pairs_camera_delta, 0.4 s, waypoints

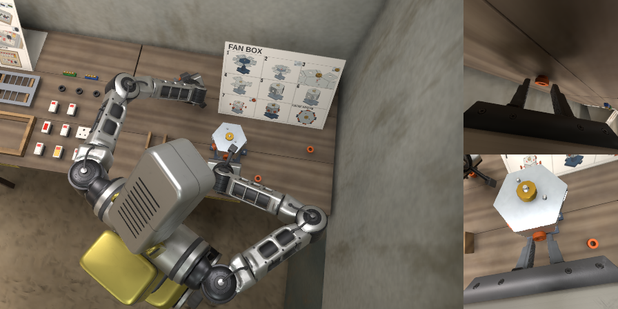R -20 22 1320, 6 -27 96, 99 16 -1, 24. L -202 -309 1503, -38 -44 81, -89 43 -18, 42. Base. Camera 1353, 4 -32 -95

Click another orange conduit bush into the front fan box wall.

R: position x=+2 y=-9 z=+3 rotation rx=-3.1 ry=-0.3 rz=+0.0 grip=-24 | L: position x=+0 y=+0 z=+0 rotation rx=-0.1 ry=+0.1 rz=+0.1 | base forward=+0 left=+0 turn_left=+0.0
